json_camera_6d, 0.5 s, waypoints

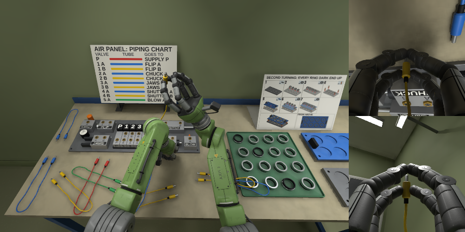R -8 -101 482, -57 -70 -42, 44 -70 56, 0, tips 19 -4 147, 18 7 148, -18 11 147, -18 -13 147. L -28 184 809, 15 53 83, -96 -12 25, 0, tips 18 6 146, 18 -6 146, -18 -12 147, -18 11 147. Base. Head 0 46. Camera 741, 0 -70 -72
{"right": {"position": [-0.008, -0.101, 0.482], "rotation": [0.690, -0.131, -0.711, 0.445, -0.699, 0.560], "gripper": 0.000, "thumb": [0.019, -0.004, 0.147], "index": [0.018, 0.007, 0.148], "middle": [-0.018, 0.011, 0.147], "ring": [-0.018, -0.013, 0.147]}, "left": {"position": [-0.028, 0.184, 0.809], "rotation": [-0.227, 0.839, -0.494, -0.962, -0.115, 0.246], "gripper": 0.000, "thumb": [0.018, 0.006, 0.146], "index": [0.018, -0.006, 0.146], "middle": [-0.018, -0.012, 0.147], "ring": [-0.018, 0.011, 0.147]}, "base": [0.000, 0.000, 0.000], "head": [0.000, 0.798]}

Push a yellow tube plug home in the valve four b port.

{"right": {"position": [0.015, -0.090, 0.532], "rotation": [0.167, -0.165, -0.972, 0.525, -0.820, 0.230], "gripper": 0.000, "thumb": [0.019, 0.005, 0.143], "index": [0.018, -0.006, 0.142], "middle": [-0.018, 0.000, 0.142], "ring": [-0.018, -0.002, 0.143]}, "left": {"position": [-0.028, 0.176, 0.800], "rotation": [-0.235, 0.837, -0.494, -0.960, -0.121, 0.252], "gripper": 0.000, "thumb": [0.018, 0.000, 0.143], "index": [0.018, 0.002, 0.142], "middle": [-0.018, 0.000, 0.143], "ring": [-0.018, -0.001, 0.143]}, "base": [0.000, 0.000, 0.000], "head": [0.000, 0.798]}
